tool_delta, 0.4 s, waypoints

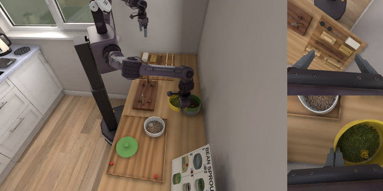R 192 803 612, -1 100 0, -3 0 100, 2. L -42 583 1263, 0 100 0, -33 0 95, 110. Base. Camera 956, -5 73 68, 100 7 0

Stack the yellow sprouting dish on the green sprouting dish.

R429534503499499499498 L500501500500500500500 B500500500
